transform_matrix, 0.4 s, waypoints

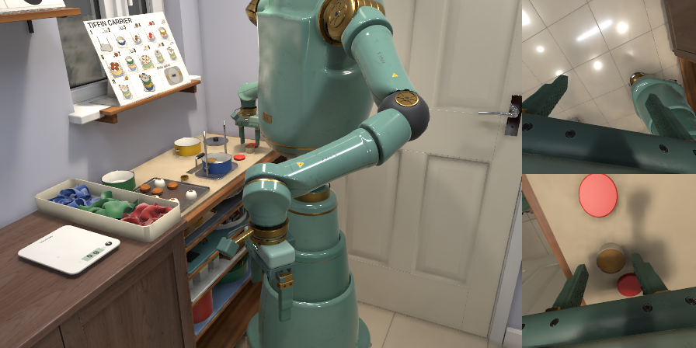R -32 -572 840, 0 0 -100, 62 -79 0, 62. L 383 524 959, 0 0 -100, 0 -100 0, 110. Base. Camera 660 1142 1489, -36 -84 -40, -91 41 -3
right matrix: 0.787 0.617 -0.001 -0.032 0.617 -0.787 0.001 -0.572 0.000 -0.002 -1.000 0.840; gripper: 0.062
left matrix: 1.000 0.001 -0.001 0.383 0.001 -1.000 0.000 0.524 -0.001 0.000 -1.000 0.959; gripper: 0.110
base: 0.000 0.000 0.000

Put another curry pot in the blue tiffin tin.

right matrix: 0.786 0.618 -0.001 -0.032 0.618 -0.786 0.003 -0.575 0.001 -0.003 -1.000 0.812
left matrix: 1.000 0.001 0.000 0.383 0.001 -1.000 -0.001 0.524 0.000 0.001 -1.000 0.959
